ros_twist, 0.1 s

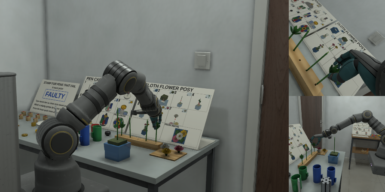R 682 90 115, 36 16 -92, 87 30 40, 26, tips 13 19 104, 17 57 105, 3 58 105. Base. Camera -529 -756 491, 79 59 -16, 61 -80 2

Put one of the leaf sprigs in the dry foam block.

twist: {linear: {x: -0.028, y: 0.002, z: 0.203}, angular: {x: 0.00, y: 0.00, z: -0.37}}
gripper: {position: 0.023}
thumb: {thumb_x: 0.000, thumb_y: 0.000, thumb_z: 0.000}
index: {index_x: 0.000, index_y: 0.000, index_z: 0.000}
middle: {middle_x: 0.000, middle_y: 0.000, middle_z: 0.000}
cmd_vel: {linear: {x: 0.000, y: 0.000}, angular: {z: 0.00}}
